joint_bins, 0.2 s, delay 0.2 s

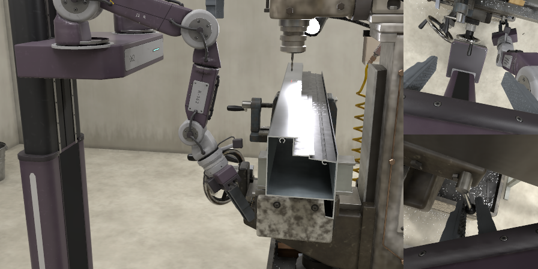R joints -13 97 94 11 -46 -28, 460 -131 781, 56 -1 -83, 43 -85 29, 18. L joints -30 10 101 0 69 30, 344 22 1278, 0 0 -100, 0 -100 0, 110. Torso joints 855. Camera 581 -1287 1326, -20 94 -27, 98 20 -1

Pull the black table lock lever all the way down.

128 128 128 128 128 128 32 128 128 128 128 128 128 255 128
